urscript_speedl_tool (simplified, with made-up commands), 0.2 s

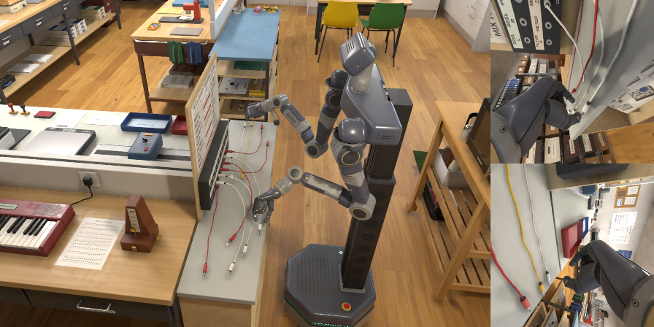R 28 1099 1850, -17 71 68, -97 0 -24, 13, tips 15 27 124, 16 67 125, 6 44 74, -10 40 66, -21 39 59. L 59 1178 1147, -17 70 -69, 99 12 -11, 12, tips 15 -27 124, 15 -67 125, 6 -43 74, -10 -40 66, -22 -39 60. Base. Camera 1222, 0 61 79, 100 1 0

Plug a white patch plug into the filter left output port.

right: speedl(in_tool([-0.063, -0.045, 0.211, 0.40, -0.02, 0.63]), a=5)
right: rq_move(222)
right: set_thumb([0.000, 0.000, 0.000])
right: set_index([0.000, 0.000, 0.000])
right: set_middle([0.000, 0.000, 0.000])
right: set_ring([0.000, 0.000, 0.000])
right: set_little([0.000, 0.000, 0.000])
left: speedl(in_tool([0.000, 0.000, 0.000, 0.00, 0.00, 0.00]), a=5)
left: rq_move(221)
left: set_thumb([0.000, 0.000, 0.000])
left: set_index([0.000, 0.000, 0.000])
left: set_middle([0.000, 0.000, 0.000])
left: set_ring([0.000, 0.000, 0.000])
left: set_little([0.000, 0.000, 0.000])
set_base([0.000, 0.000, 0.00])
